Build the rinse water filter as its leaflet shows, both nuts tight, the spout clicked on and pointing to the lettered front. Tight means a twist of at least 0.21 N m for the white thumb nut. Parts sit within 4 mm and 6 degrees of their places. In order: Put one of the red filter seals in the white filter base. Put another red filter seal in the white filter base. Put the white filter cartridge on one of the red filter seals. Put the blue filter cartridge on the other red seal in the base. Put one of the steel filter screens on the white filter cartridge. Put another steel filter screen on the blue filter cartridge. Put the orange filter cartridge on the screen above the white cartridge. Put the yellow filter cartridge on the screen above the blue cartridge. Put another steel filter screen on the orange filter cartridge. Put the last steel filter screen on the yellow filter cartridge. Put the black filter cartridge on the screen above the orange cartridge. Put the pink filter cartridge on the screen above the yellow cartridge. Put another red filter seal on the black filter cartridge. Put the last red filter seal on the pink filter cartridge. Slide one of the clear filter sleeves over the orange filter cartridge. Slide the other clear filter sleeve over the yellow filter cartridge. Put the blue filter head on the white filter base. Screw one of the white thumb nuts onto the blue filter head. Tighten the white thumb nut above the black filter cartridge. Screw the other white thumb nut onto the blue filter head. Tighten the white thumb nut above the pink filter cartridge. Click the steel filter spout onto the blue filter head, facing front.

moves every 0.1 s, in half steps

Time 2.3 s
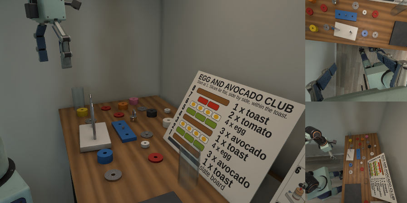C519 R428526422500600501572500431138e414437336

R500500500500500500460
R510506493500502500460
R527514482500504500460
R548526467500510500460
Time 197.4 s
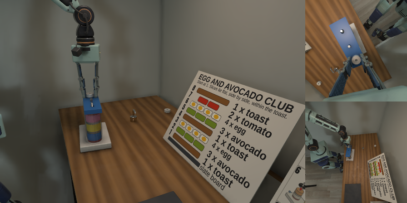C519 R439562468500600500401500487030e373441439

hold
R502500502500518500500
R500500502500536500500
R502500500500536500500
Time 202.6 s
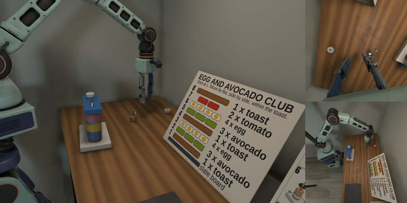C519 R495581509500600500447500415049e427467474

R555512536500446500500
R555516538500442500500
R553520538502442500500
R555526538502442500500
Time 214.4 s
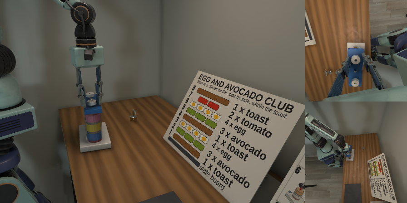C519 R447561443500600500424500436042e377437437

R500500500500390500500
R500500500500390500500
R500500500500390500500
R500500500502390500500
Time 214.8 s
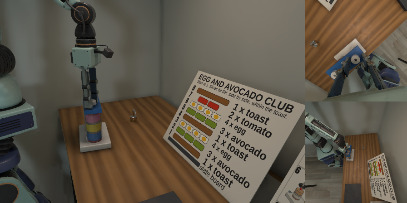C519 R447561443500600500498500400042e377437437

R500500500502390500500
R500500500500390500500
R500500500500388500500
R500500500500388500500
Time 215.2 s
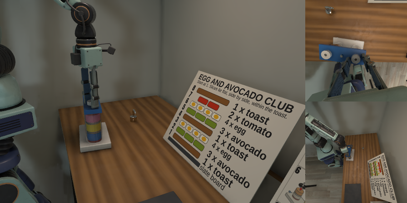C519 R447561443500600500573500432042e377437437

R500500500500388500500
R500500500500390500500
R502500502502388500500
R502500502502390500500
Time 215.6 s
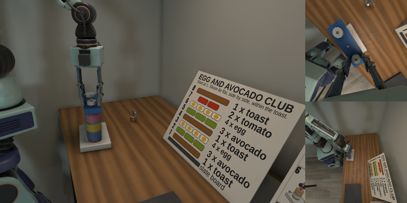C519 R447561443500600500600500509042e378437437

R500500500500390500500
R500500498500388498500
R500500500502390500500
R500500500500390500500
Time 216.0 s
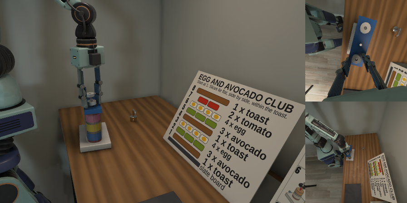C519 R447561443500600500567500574042e378437436

R500500500500392500500
R500500500500428500500
R500500500500474500500
hold
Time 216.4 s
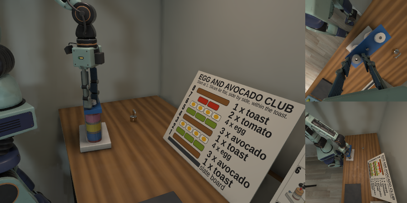C519 R447561443500600499519501598042e378437437

hold
R500500500500500500476
hold
hold
hold
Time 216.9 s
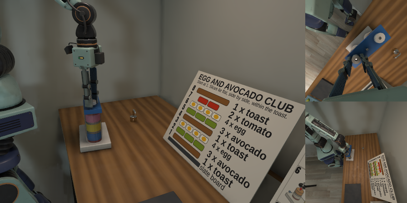C519 R447561443500600499519501598031e378437437

hold
hold
R500500498500508500500
R500500498500528500500
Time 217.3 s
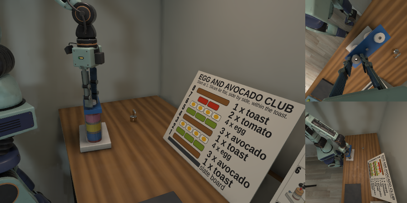C519 R447561443500600500521500598030e378437437

R500500498500554500500
R500500498500580500500
R500500498500598500500
R500500498498604500500
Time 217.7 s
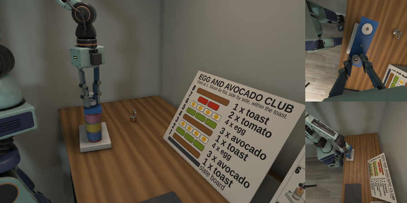C519 R447561443500600500570500572030e378437436

R500500498498604500500
R500500498498604500500
R500500498498604500500
R500500498498604500500
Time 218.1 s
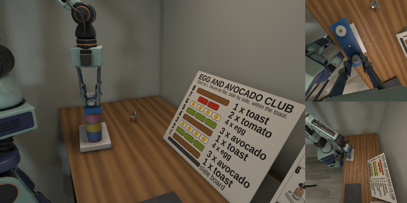C519 R447561443500600500600500501030e378437436

R500500498500604500500
R500500498500606500500
R500500498500604502500
R500500498498602502500
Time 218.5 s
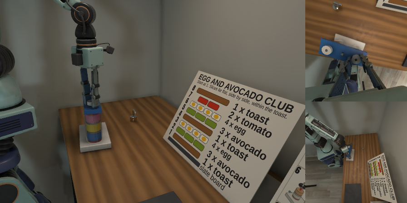C519 R447561443500600500571500429030e378437436

R500500498498602500500
R500500498500604500500
R500500498500602500500
R500500498498602500500
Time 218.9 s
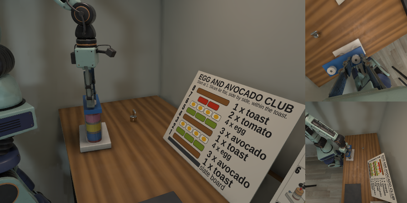C519 R447561443500600500500500400030e378437436

R500500498498602500500
R500500498500604500500
R500500498498602500500
R500500498498602502500
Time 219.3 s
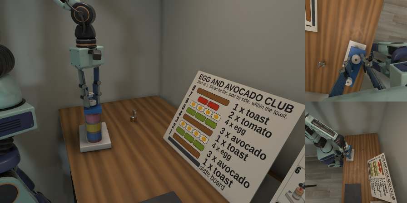C519 R447561443501600500429500429030e377437436

R500500498500602500500
R500500498498602500500
R500500498498602502500
R500500498500602500500
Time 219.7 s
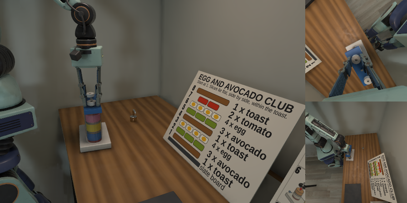C519 R447561443500600500400500500030e378437436

R500500498500602500500
R500500498498602502500
R500500498498592502500
R500500498500566500500
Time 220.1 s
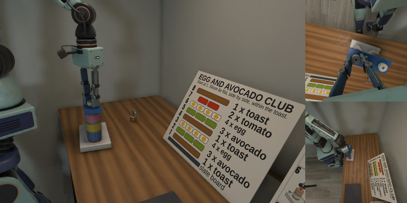C519 R447561443500600500427500568030e378437437

R500500498500542500500
R500500498500534500500
R500500498500532500500
R500500498500534500500
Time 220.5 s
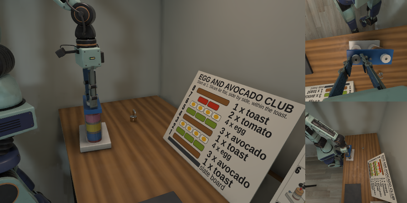C519 R447561443500600500450500587030e378437436

R500500498498528500500
R500500498498516500500
hold
hold
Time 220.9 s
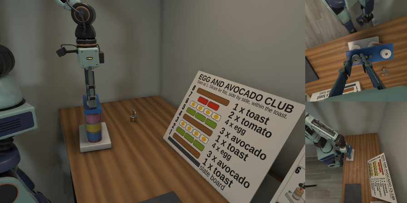C519 R447561443500600500463500593030e378437436

R500500498500498500514
R500500498500498500511
hold
hold
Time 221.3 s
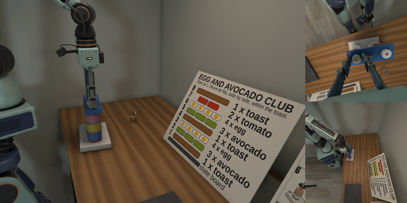C519 R447561443500600500463500593042e378437436

R500500500500498500500
R500500500500482500500
R500500500500460500500
R500500500500430500500
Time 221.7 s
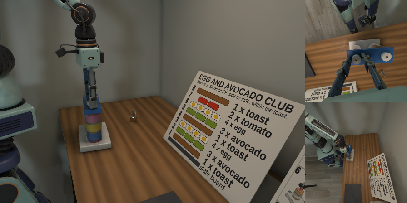C519 R447561443500600500449500586042e378437436

R500500500500404500500
R500500500500392500500
R500500500500390500500
R500500500500390500500
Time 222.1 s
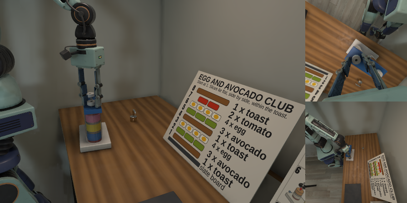C519 R447561443500600500406501535042e378437436

R500500500500388500500
R500500500502390500500
R500500500502388500500
R500500500500390500500
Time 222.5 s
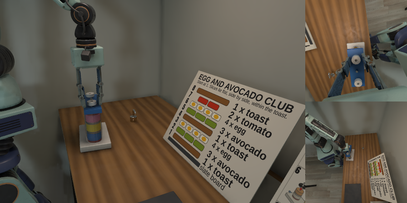C519 R447561443501600501417501444042e377437436

R500500500500390500500
R500500500500390500500
R500500500500388500500
R500500500500388500500
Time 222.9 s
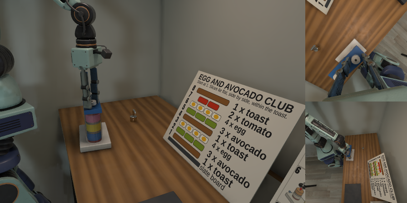C519 R447561443500600500487500401042e378437436

R500500500500390500500
R500500500500390500500
R500500500500390500500
R500500500500388500500
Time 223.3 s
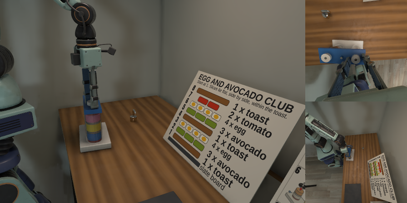C519 R447561443500600500566500425042e378437436

R500500500502390500500
R500500500502390500500
R500500500500390500500
R500500500500390500500
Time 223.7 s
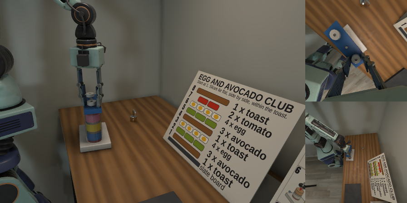C519 R447561443500600500600500499042e378437436

R500500500500390500500
R500500500500390500500
R500500500500390500500
R502500500502390500500
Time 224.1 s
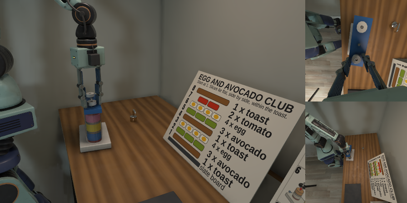C519 R447561443499600499567501574042e378437436

R502500500502392500500
R500500500500428498500
R500500500500472498500
hold
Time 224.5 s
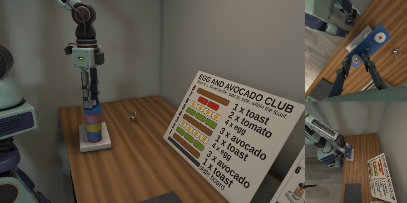C519 R447561443500600500519500598042e378437436

hold
R500500500500502500476
hold
hold
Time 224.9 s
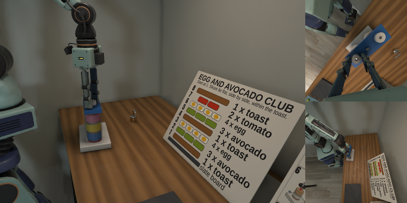C519 R447561443500600500519500598034e378437436

hold
hold
hold
hold
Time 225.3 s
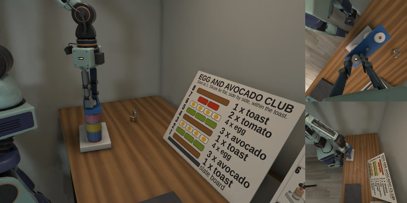C519 R447561443500600500519500598030e378437436

R498500498500518502500
R498500498500542502500
R498500498500568500500
R498500498498590500500
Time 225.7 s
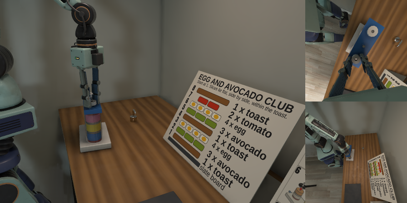C519 R447561443500600500547500588030e378437436

R498500498498602502500
R500500498500604500500
R500500498498604502500
R500500498498602502500
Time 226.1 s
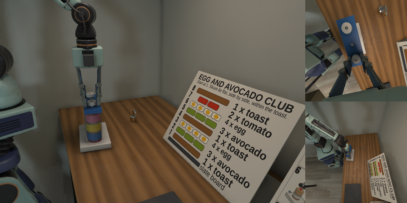C519 R447561443500600500598500521030e378437436

R500500498500602500500
R500500498500604500500
R500500500498602502500
R500500500498604502500
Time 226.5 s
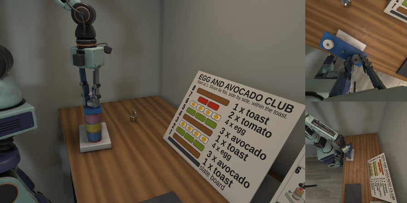C519 R447561443500600500584500445030e378437436

R502500498500602500500
R502500498500602500500
R502500498500602500500
R502500498500604500500
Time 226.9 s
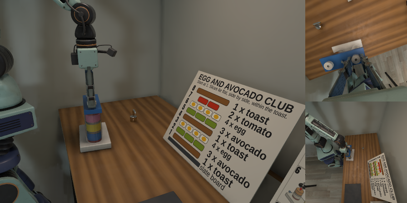C519 R447561443500600500520500402030e378437436

R502500498498604500500
R502500498498604500500
R502500498500602500500
R502500496498604500500
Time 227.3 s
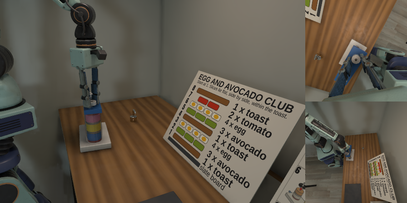C519 R447561443500600501445501416030e378437436

R502500496498604500500
R502500496498602500500
R502500496498604502500
R502500496498604502500
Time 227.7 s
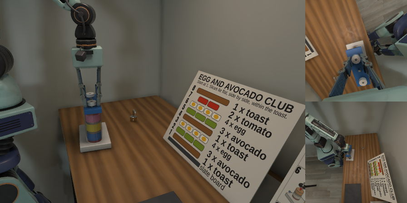C519 R447561444500600500402500480030e378437436

R502500496498602500500
R500500496498602500500
R500500496498602502500
R500500496498602502500
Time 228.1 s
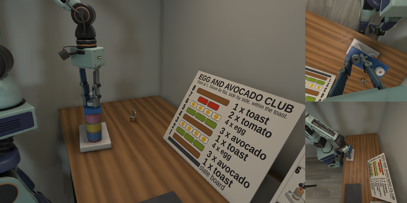C519 R447561444500600500417500555030e378437436

R500500496498604502500
R500500496498600500500
R500500496498568500500
hold
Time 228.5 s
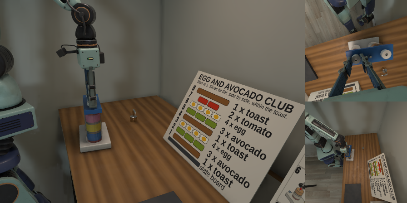C519 R447561443500600500462500592030e378437436

hold
hold
R500500500500500500500
hold
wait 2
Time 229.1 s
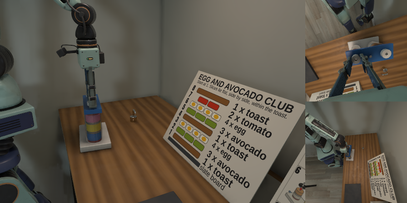C519 R447561443500600500463500593030e378437436

R500500498500500500514
R500500498500500500512
R500500500
hold
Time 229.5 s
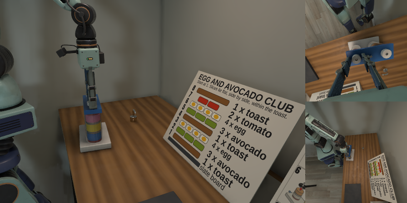C519 R447561443500600500463500593042e378437436

R500500500500494500500
R500500498500474500500
R498500498500450500500
R498500500500422500500
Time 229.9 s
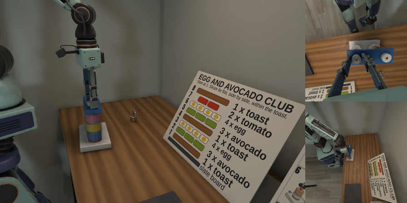C519 R447561443500600500445500583042e378437436

R500500500500400500500
R500500500500390500500
R500500500500390500500
R500500500500392500500
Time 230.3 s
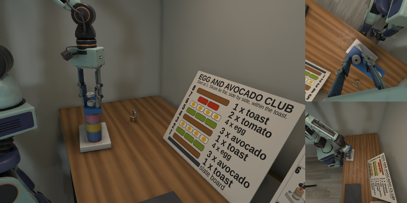C519 R447561443500600500404500529042e378437436

R500500500502390500500
R500500500502388500500
R500500500500390500500
R500500500500390500500
